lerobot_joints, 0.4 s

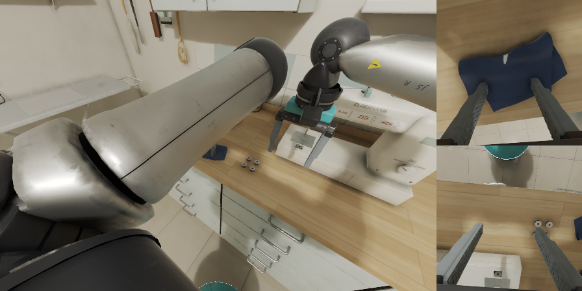R joints 96 9 -83 85 -85 98 -103, 397 57 1037, 0 0 -100, 0 100 0, 80. L joints 101 -12 124 87 75 60 -73, 419 353 877, 0 0 -100, -9 -100 0, 66. Torso joints 252. Camera 78 48 1308, 60 43 -67, 58 -81 0
{"right_j1.pos": 95.8, "right_j2.pos": 8.9, "right_j3.pos": -83.5, "right_j4.pos": 85.4, "right_j5.pos": -84.9, "right_j6.pos": 97.8, "right_j7.pos": -102.8, "right_grip.pos": 100, "left_j1.pos": 101.2, "left_j2.pos": -11.7, "left_j3.pos": 123.9, "left_j4.pos": 87.3, "left_j5.pos": 75.4, "left_j6.pos": 59.6, "left_j7.pos": -73.3, "left_grip.pos": 82, "t1.pos": 252.0}

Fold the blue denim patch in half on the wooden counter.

{"right_j1.pos": 95.8, "right_j2.pos": 8.8, "right_j3.pos": -83.5, "right_j4.pos": 85.2, "right_j5.pos": -84.9, "right_j6.pos": 97.8, "right_j7.pos": -102.9, "right_grip.pos": 100, "left_j1.pos": 100.6, "left_j2.pos": -11.4, "left_j3.pos": 124.1, "left_j4.pos": 86.8, "left_j5.pos": 75.7, "left_j6.pos": 59.2, "left_j7.pos": -73.1, "left_grip.pos": 82, "t1.pos": 252.0}
